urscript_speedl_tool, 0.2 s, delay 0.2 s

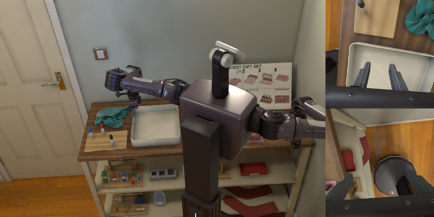R 554 1295 1206, 0 100 1, 0 1 -100, 110. L -284 1255 1524, -12 99 -3, -9 2 100, 37. Base. Camera 1440, -5 63 78, 100 9 0

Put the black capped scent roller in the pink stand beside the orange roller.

speedl(in_tool([0.000, 0.000, 0.000, 0.00, 0.00, 0.00]), a=5) # right
rq_move(0) # right
speedl(in_tool([0.226, -0.071, 0.039, 0.08, 0.11, -0.57]), a=5) # left
rq_move(168) # left
set_base([0.000, 0.000, 0.00])
